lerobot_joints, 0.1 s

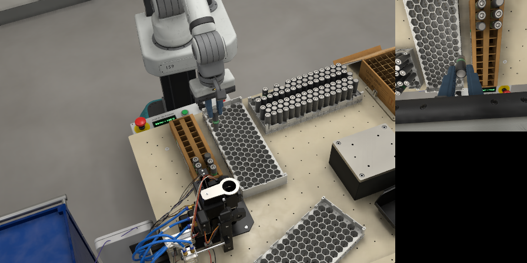R joints -4 23 98 0 59 -4, 589 37 169, 0 0 -100, 14 -99 0, 17. Torso joints 430. Camera 1484 -107 1144, -65 6 -76, 21 97 -9
{"j1.pos": -4.0, "j2.pos": 23.4, "j3.pos": 97.8, "j4.pos": -0.3, "j5.pos": 58.7, "j6.pos": -3.9, "grip.pos": 15, "t1.pos": 430.0}

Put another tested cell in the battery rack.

{"j1.pos": -9.2, "j2.pos": 20.7, "j3.pos": 102.2, "j4.pos": 0.1, "j5.pos": 57.2, "j6.pos": 1.1, "grip.pos": 0, "t1.pos": 430.0}
